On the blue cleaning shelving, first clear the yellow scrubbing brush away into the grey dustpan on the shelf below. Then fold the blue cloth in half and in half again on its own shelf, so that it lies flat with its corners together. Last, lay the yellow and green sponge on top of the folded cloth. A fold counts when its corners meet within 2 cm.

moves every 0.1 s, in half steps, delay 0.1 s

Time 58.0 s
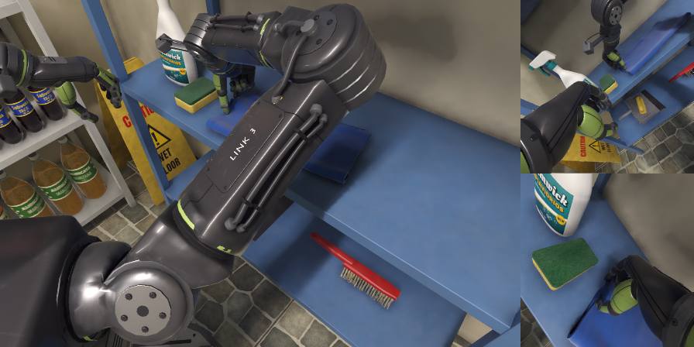C548 R478616416499600497528503596029t515516624i515575625m506544569r490541561l479539556e518548334 L418599387516598514426521436036t515478625i521429625m504428625r487428622l473426609e318567350

Rr500500501l500500501
R500502498m500500502r500500502
Rm500500502l500500502
Rr500500502
Rm500500502
hold
Rl501500501
Rt500497500i500504500r500500501
Rt500490501i500512501m500500501
Rt500485500i500517500r500500502l500500501
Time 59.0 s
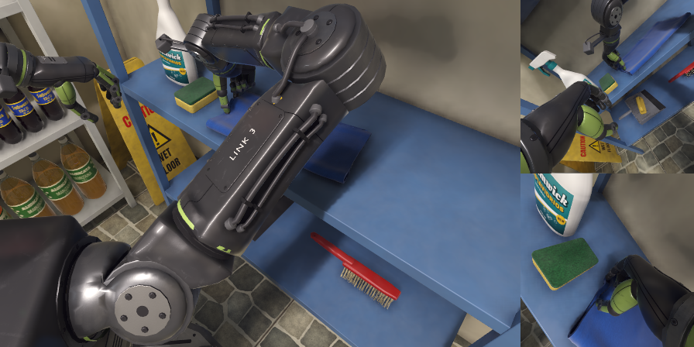C548 R478616416499600498528502596030t515516624i515576625m506544573r490541565l479539559e518548334 L418599387516598514426521436036t515478625i521429625m504428625r487428622l473426609e318567350

Rt500485500i500516500m500500501
Rt500488499i500512499m500500501
Rt500491499i500509499
Rt501493499
hold
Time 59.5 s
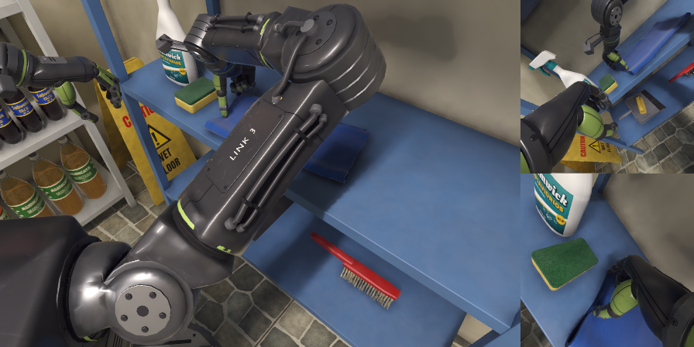C548 R478616416499600498528502596053t515501624i515594626m506544574r490541566l479539559e518548334 L418599387516598514426521436036t515478625i521429625m504428625r487428622l473426609e318567350

Ri500502499
Rt500505501i500496501r500500499
R496500497500502500500t500512501i500490501m500500498r500500498l500500498
R496500497502504500500t500515501i500487502m500500497r500500497
R498502498502504500500m500500497r500500497l501500497
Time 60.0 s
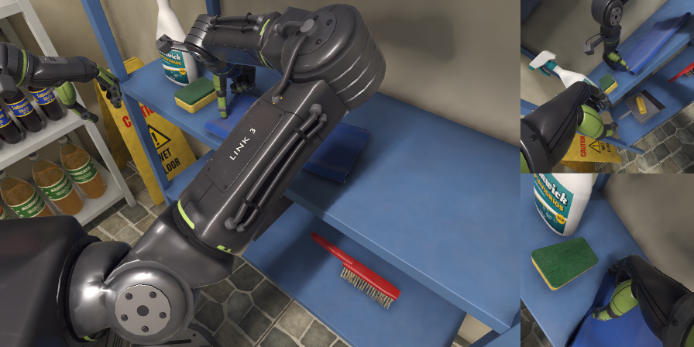C548 R478617416499600497529503596054t515499624i515594626m506544574r490541565l479539559e518548335 L418599387516598514426521436036t515478625i521429625m504428625r487428622l473426609e318567350

R498502498500504500500m500500497r500500497
R498502500500506498500t500504500i500499499m500500497r500500497l501501498
R496502499500506498500t501501500i500501499m500500497r500500497l500500498
R496502497500506500500r499501498l500501498
Rt502502500i500500499r499501500l499500500
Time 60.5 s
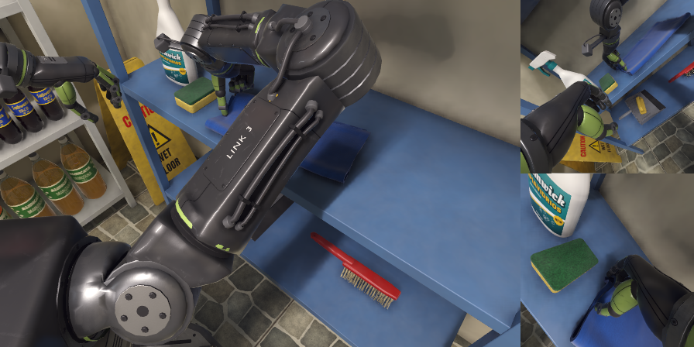C548 R477617416499600497534503594041t513509624i515586626m506544569r491541561l479540555e516547335 L418599387516598514426521436036t515478625i521429625m504428625r487428622l473426609e318567350

Rm500500501r500500502l500500501
R498502500502502498500m500500502l500499502
Rt502502500i500499500m500500503r500499502l501500502
Rm500500503r500500502
Rl500500502
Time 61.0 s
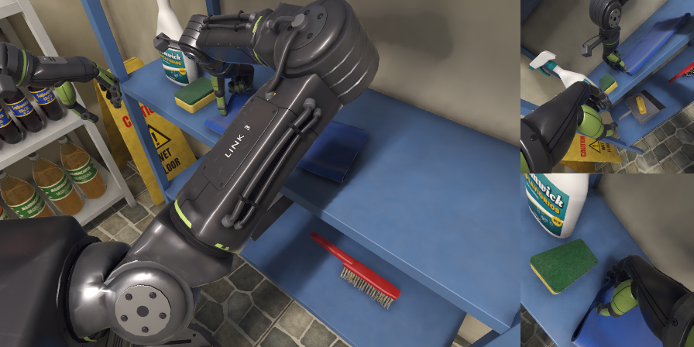C548 R477617416499600498535502593040t513509624i515585625m506544570r490540563l479540557e516547335 L418599386516598514426521436036t515478625i521429625m504428625r487428622l473426609e318567350

Rr500500502
R498496500500500500500m500500501
R500486500e508508500
R502476502502498498500m500500501e515514499
R507468506502492498500e516510491
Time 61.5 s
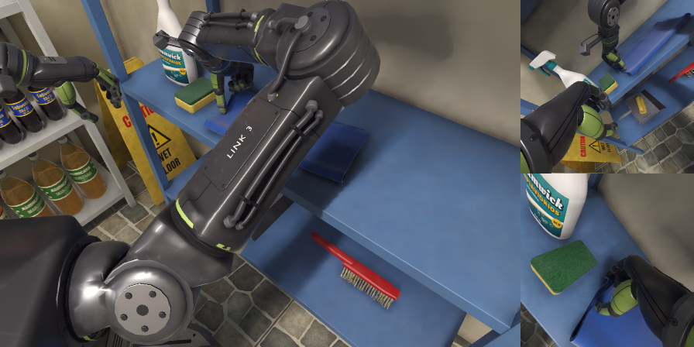C548 R478614416499600498535503594038t515511624i515584625m506544573r490540565l478539558e517549335 L418599387516598514426521436036t515478625i521429625m504428625r487428622l473426609e318567350

R511464506502484500500t500494500i500504500m500500502r500500501l501500501e517508487
R515466505502476500500t500490500i500509500
R521470506502470498500r500500501
R521470508502466500500t500494500i500505500
R521470508502468500500
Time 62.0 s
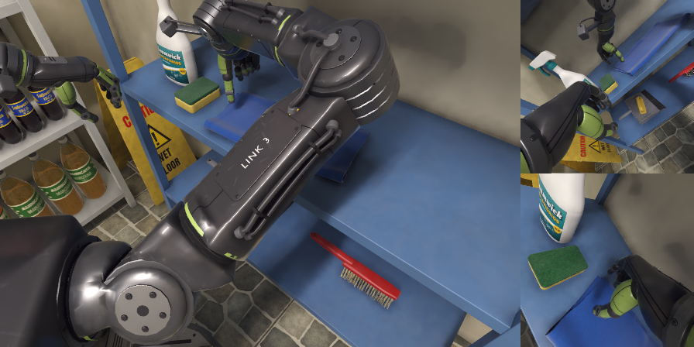C548 R483606418500600499512501599052t515502624i515593625m506543574r490540566l479539559e523552331 L418599387516598514426521436036t515478625i521429625m504428625r487428622l473426609e318567350

R517476506502472500500
R513480505502476500500
R508486502502486500500
hold
hold
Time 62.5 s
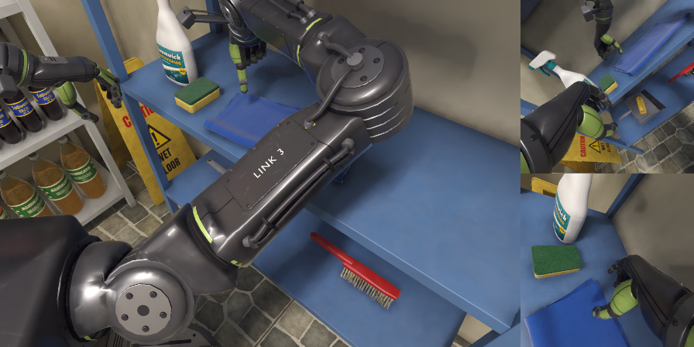C548 R486602420500600500495500600053t515500624i515593625m506543574r490540566l479539559e527555329 L418599387516598514426521436036t515478625i521429625m504428625r487428622l473426609e318567350

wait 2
Rt500499500i501502500m500500504r500500501
Rt500495500i503506500m499503520r500498514l501498505
Rt500490500i504509500m498523542r498510539l500500526
Rt500489499i505510499m498555545r496545554l497523546
Rm499553530r496566541l491557541
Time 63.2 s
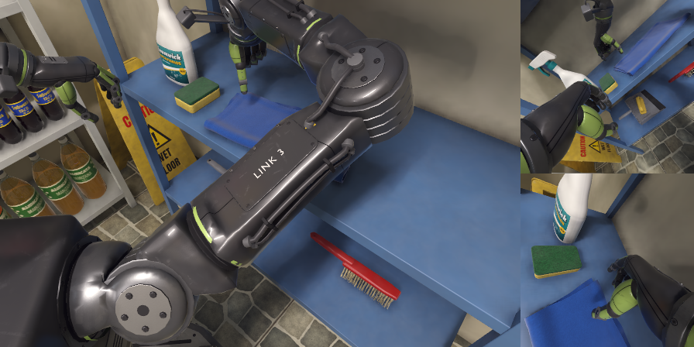C548 R486602420500600500495500600069t515493624i518601625m505553607r490541593l480536575e527555329 L418599387516598514426521436036t515478625i521429625m504428625r487428622l473426609e318567350

Ri502503499m500537509r499550518l492564517
Rm500518500r501523501l495543497
Rr501511498l500516493
Rl500506497
R510498492502494500500t500516501i500484501m500489499r500492499l501490504
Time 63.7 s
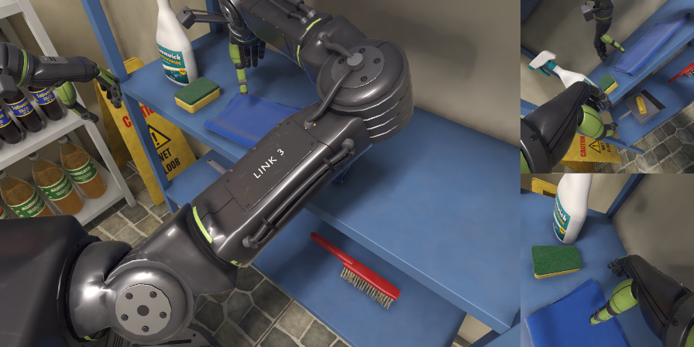C548 R486602420500600500495500600096t515488623i521605624m504605625r487603623l472601604e527555329 L418599387516598514426521436036t515478625i521429625m504428625r487428622l473426609e318567350

R530498482502484500500m500488500r500490499
R551498469504476501500t500514501i500486501m500488500r500490499l500491504
R565498462505470503500t500511500i500488500m500488500r500489500l500491502
R571498459505466503500t500513500i500487500m500488500r500488500l500485501
R573498460505466503500t500512500i500489500m500488500r500488500
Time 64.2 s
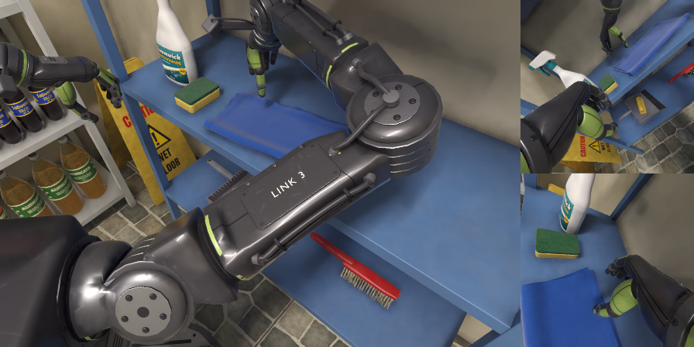C548 R496602414498600503478497598069t515505625i521587626m504591625r487593621l472590609e535564321 L418599387516598514426521436036t515478625i521429625m504428625r487428622l473426609e318567350

R571498459505466503500t500510500i500490500m500488500r500488500l500490500
R571498459505464503500t500508500i500495500m500489500r500489500
R573498460504464501500t500502500i500496500m500495500r500495500
R573498460504466501500t500503500i500498500m500496500r500496500
R571498461506466501500t500503499i500496500m500499500
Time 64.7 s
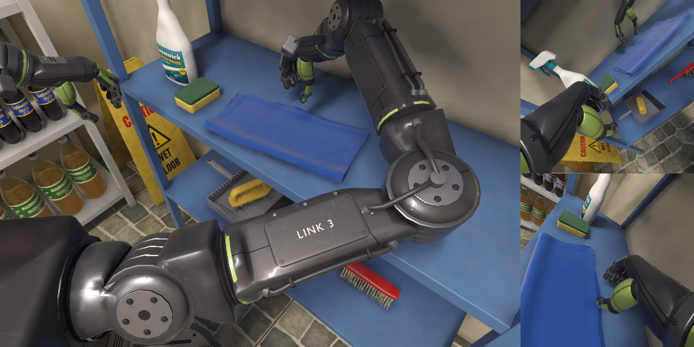C548 R519603402494600507445490583038t515520625i521573625m504574625r487575622l472575609e544580308 L418599387516598514426521436036t515478625i521429625m504428625r487428622l473426609e318567350

R571500461505466503500t500500499i500499500m500499500
R562500466504470503500t500501500
R548498475502478500500
R527498485500486498500
R510498492
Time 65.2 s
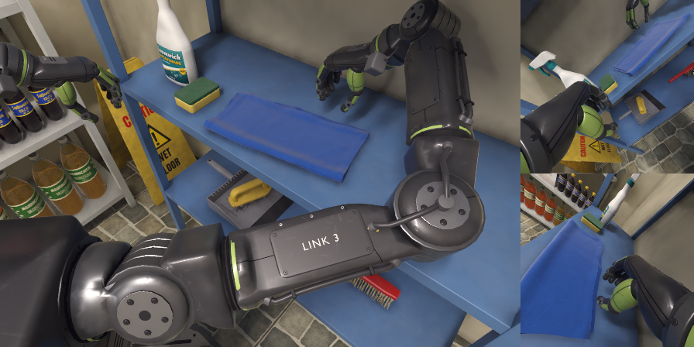C548 R535603394489599510427485567036t515522624i521571625m504572625r487573622l472574609e544582307 L418599386516598514426521436036t515478625i521429625m504428625r487428622l473426609e318567350

hold
R498498500500500500500
hold
hold
hold
R474498509498498498500
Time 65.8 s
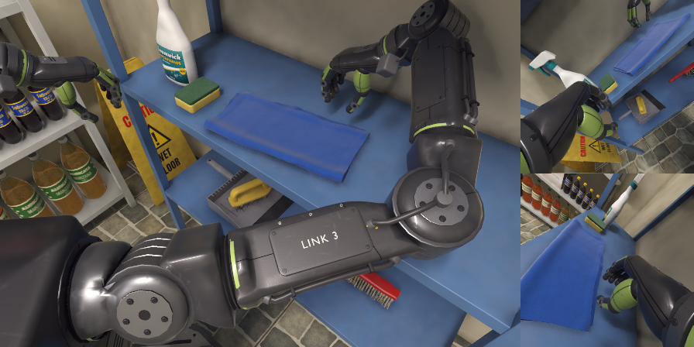C548 R536603393489599510425486565035t515522625i521571625m504572625r487573622l472574609e544582307 L418599387516598514426521436036t515478625i521429625m504428625r487428622l473426609e318567350

R447498518497496495500
R427498528495494493500
R416500532495492493500e487476532
R407500534495490493500
R407500534495492495500
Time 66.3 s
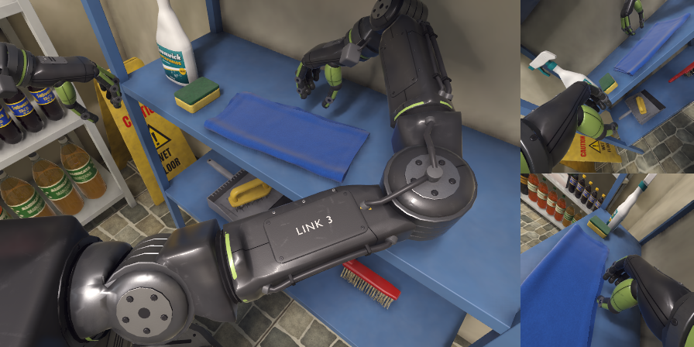C548 R519603400494600505421492561035t515522625i521571625m504572625r487573622l472574609e541575315 L418599387516598514426521436036t515478625i521429625m504428625r487428622l473426609e318567350

R407498534495492493500
R408500532497492493500
R412500531497492495500
R421500529497492495500
R436498524497494495500
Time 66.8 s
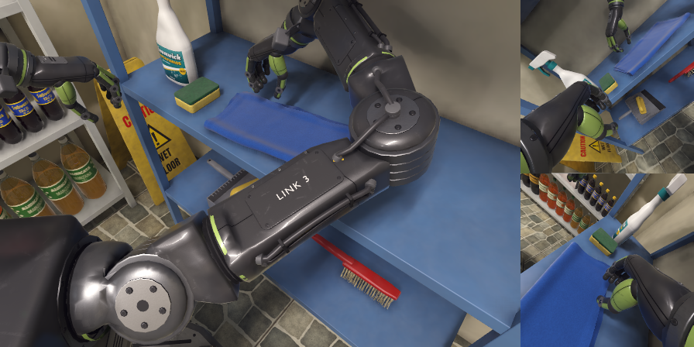C548 R495604410500600500416500554035t515522625i521571625m504572625r487573622l472574609e532565328 L418599387516598514426521436036t515478625i521429625m504428625r487428622l473426609e318567350

R454498515499496496500
R476496507
R492496500
R498496498500500500500
hold
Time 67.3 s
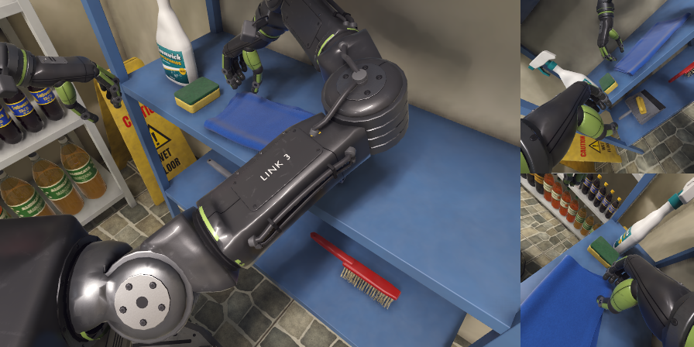C548 R487604413503600499415503552035t515522625i521571625m504572625r487573622l472574609e529562332 L418599387516598514426521436036t515478625i521429625m504428625r487428622l473426609e318567350

R496500497
R483510484
R471522472
R473528472500498502500
R482532480
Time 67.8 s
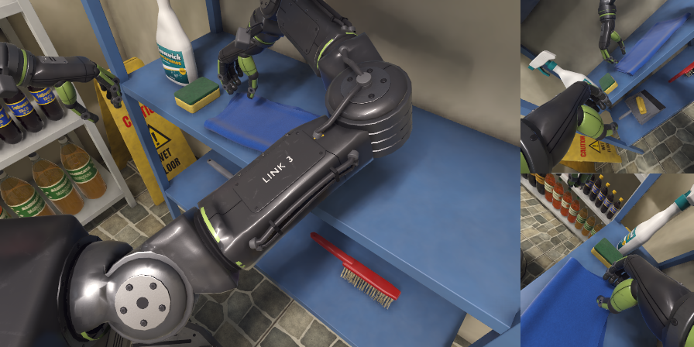C548 R484607410503600498415503552035t515522625i521571625m504572625r487573622l472574609e530563330 L418599387516598514426521436036t515478625i521429625m504428625r487428622l473426609e318567350

R490532490
R497530495
R498518498
hold
hold
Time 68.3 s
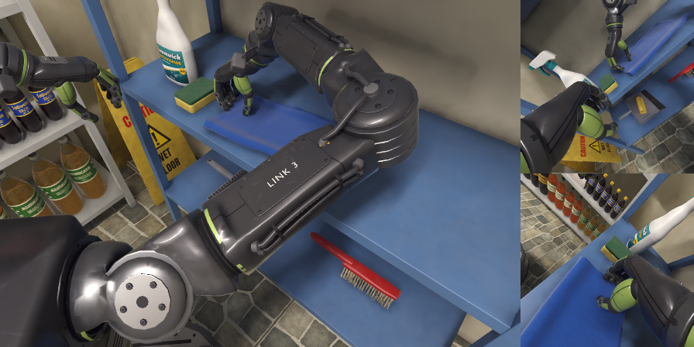C548 R481615408502600498414503551035t515522625i521571625m504572625r487573622l472574609e532566330 L418599387516598514426521436036t515478625i521429625m504428625r487428622l473426609e318567350

Rm500499500
R498500500
R498502498
R498504498
R498504498i500501500
R498504498
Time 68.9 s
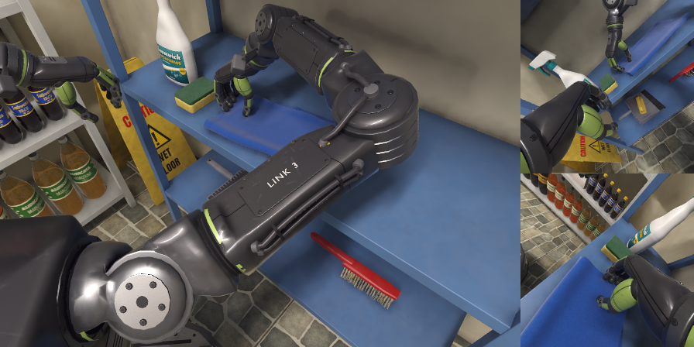C548 R481616408502600498414502552035t515522625i521571625m504571625r487573622l472574609e532566330 L418599387516598514426521436036t515478625i521429625m504428625r487428622l473426609e318567350

hold
R498504498
R498506498
Rm500501500
hold
Rt500499500m499501501
Ri501502500
Rt500505500i500497501m500496501r500495500l500496500
hold
Ri500496500m500495500r500495500l500495500
Rt500506500i500493500m500495500r500495500l500495500
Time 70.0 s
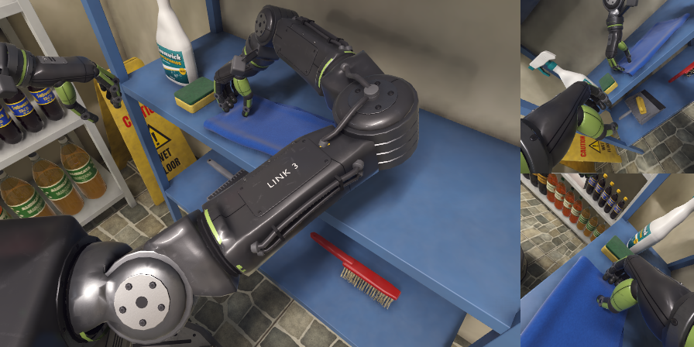C548 R481616408501600499414502552029t515525625i521569626m504568625r487568622l472571609e532566330 L418599386516598514426521436036t515478625i521429625m504428625r487428622l473426609e318567350

Ri500493500m500495500r500495500l500495500
Rt500506500m500495500r500495500l500494500
Rt500506499i500493499m500496500r500494500l500494500
R500506498t500506499i500493499m500496500r500494500l500494500
Rt500506500m500496501r500494500l500494500
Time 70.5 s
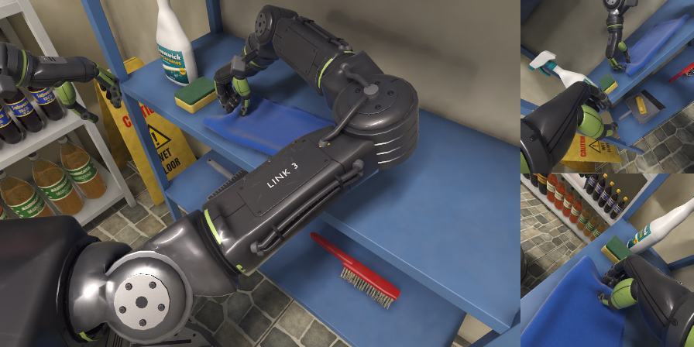C548 R481616408501600499414502552017t515530625i521561626m504562625r487562622l472564609e532566330 L418599386516598514426521436036t515478625i521429625m504428625r487428622l473426609e318567350

Rt500505500i500495500m500496501r500494500l500494500
Rt500506500i500495500m500496500r500494500l500494500
Rt500508499i500494500m500494500r500494500l501494500
Rt500503499i500493499m500494500r500494499l501494500
Ri500492499m500494500r500494499l501494500
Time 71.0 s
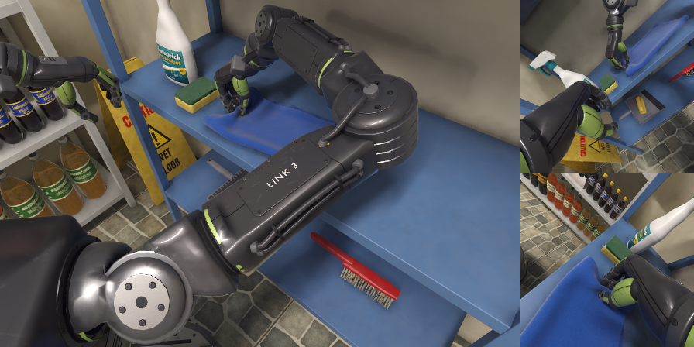C548 R481616408502600499414502552008t515533626i521555627m504556626r487552622l472553610e532566330 L418599386516598514426521436036t515478625i521429625m504428625r487428622l473426609e318567350

Ri500496499m500493499
Rm500493499
Rt501517495i499492497m500496498
Rt503529490i499487495m501495496
Rt504538485i498483493m501492495
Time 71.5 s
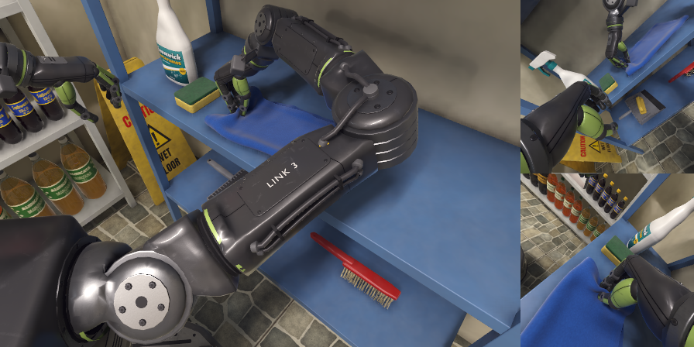C548 R481616408502600499414502552004t515531625i521549625m504551625r487548621l473548610e532566330 L418599386516598514426521436036t515478625i521429625m504428625r487428622l473426609e318567350

Rt504537485
hold
Rt504536484i497484492
Rt504536484m501490495
R500494498500500500500i497482492
R507476495503500505500
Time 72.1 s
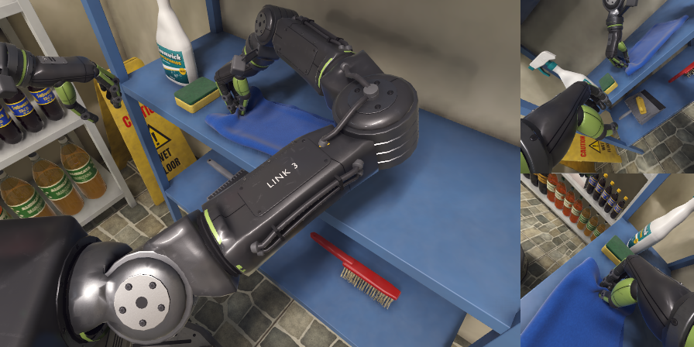C548 R481615408502600499414502551003t515534625i521551626m504551626r487548621l473548610e532566329 L418599386516598514426521436036t515478625i521429625m504428625r487428622l473426609e318567350

R514456491506500509500t504535485
R522440482508502512500
R529436477508502512500
R538440475508500512500
R544448472509500514500
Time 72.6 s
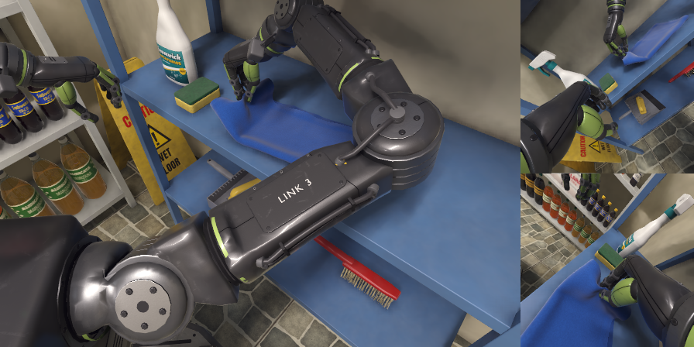C548 R488601403491599506415490552003t515534625i521551626m504552626r487547621l473548610e537569321 L418599386516598514426521436036t515478625i521429625m504428625r487428622l473426609e318567350

R549458469509500516500
R554466466509500516500
R559476463509500516500
R559488461509500516500
R559498461511500516500
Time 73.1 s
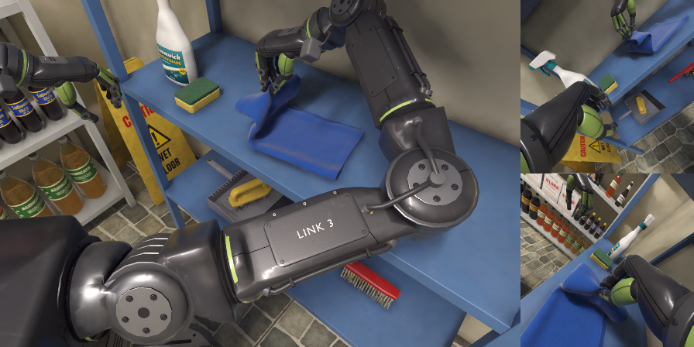C548 R503594394476596515418472550002t515535625i521551626m504552627r487547621l473548610e544580308 L418599387516598514426521436036t515478625i521429625m504428625r487428622l473426609e318567350

R559506461511498516500
R552512466507498516500
R542512474506500511500
R521508486503500507500
R505502495
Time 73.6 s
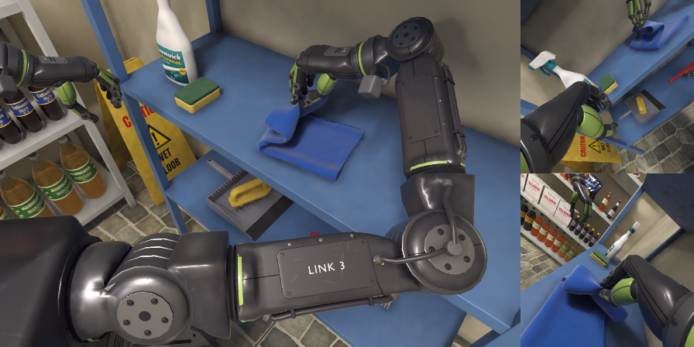C548 R516596387465591522422458547002t515535625i521552626m504553627r487547621l473548610e546592300 L418599386516598514426521436036t515478625i521429625m504428625r487428622l473426609e318567350

R498498500500500500500
hold
hold
R519512496505500507500
R538526491507500514500
